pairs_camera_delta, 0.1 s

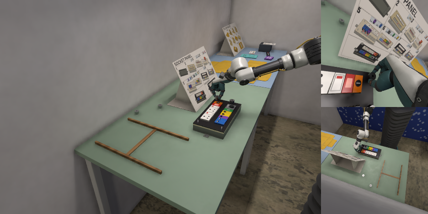R 322 -63 1179, 4 87 49, -57 -38 73, 9, tips 17 29 125, 16 63 125, 7 45 69, -10 42 62, -21 41 56. Base. Camera 599, -4 -87 -48

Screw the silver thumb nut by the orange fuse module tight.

position x=+0 y=+0 z=+0 grip=-9 thumb thumb_x=+1 thumb_y=-1 thumb_z=-1 index index_x=-1 index_y=+2 index_z=+0 middle middle_x=+0 middle_y=+0 middle_z=+0 ring ring_x=+0 ring_y=+0 ring_z=-1 little little_x=+0 little_y=+0 little_z=+0 | base forward=+0 left=+0 turn_left=+0.0
